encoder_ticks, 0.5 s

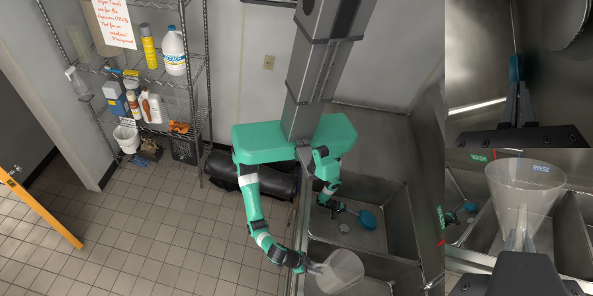R joints -6 40 99 -128 105 140, 448 31 1010, 20 78 -59, 97 -25 0, 13. L joints -82 -28 33 147 77 87, 83 534 620, 42 86 -29, -13 -26 -96, 4. Torso joints 214. Base. Camera 728 -422 2222, -63 10 -77, 16 99 0
1983,2504,3169,588,3240,3643,13,1118,1730,2421,3716,2929,3039,4,214,0,0,2048

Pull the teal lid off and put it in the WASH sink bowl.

1984,2501,3169,591,3236,3641,0,1117,1725,2430,3717,2927,3038,22,214,0,0,2048
